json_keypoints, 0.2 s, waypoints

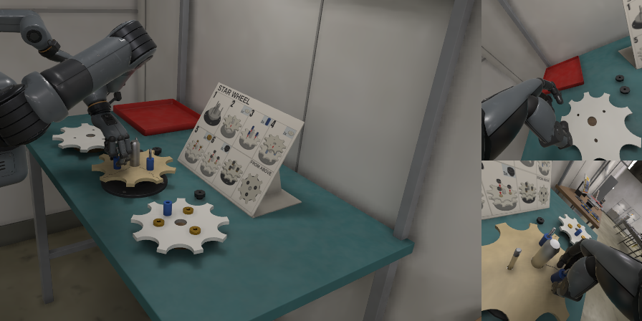R 421 -9 951, -1 -1 -100, 6 -100 1, 30, tips 17 24 123, 26 70 124, 6 70 124, -13 40 66. L 466 340 1067, 4 -14 -99, -97 -25 -1, 21, tips 17 -20 108, 26 -72 109, 6 -44 75, -13 -41 67. Base. Camera -220 -1127 1539, 66 63 -41, 72 -69 9
{"right": {"points": [422.1, -8.4, 1070.8, 420.0, 15.5, 950.7, 422.8, -34.0, 951.0], "thumb": [16.9, 23.7, 123.4], "index": [25.6, 69.9, 124.4], "middle": [5.6, 69.7, 124.3], "ring": [-13.1, 40.3, 66.3]}, "left": {"points": [461.2, 355.9, 1186.2, 446.4, 334.5, 1067.3, 486.0, 344.8, 1067.6], "thumb": [17.2, -20.4, 107.6], "index": [26.3, -72.0, 109.3], "middle": [5.6, -43.6, 74.5], "ring": [-13.1, -40.5, 66.7]}, "base": [0.0, 0.0, 0.000]}

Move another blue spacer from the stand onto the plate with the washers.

{"right": {"points": [422.1, -8.5, 1071.0, 420.2, 11.0, 950.9, 422.5, -29.7, 951.1], "thumb": [16.9, 28.7, 123.4], "index": [25.6, 65.9, 124.4], "middle": [5.6, 65.7, 124.3], "ring": [-13.3, 40.0, 66.2]}, "left": {"points": [461.1, 355.7, 1186.3, 446.2, 334.3, 1067.4, 486.1, 344.6, 1067.7], "thumb": [16.9, -20.8, 107.5], "index": [26.1, -72.0, 109.4], "middle": [5.6, -44.0, 73.8], "ring": [-13.3, -40.5, 66.8]}, "base": [0.1, 0.0, 0.000]}
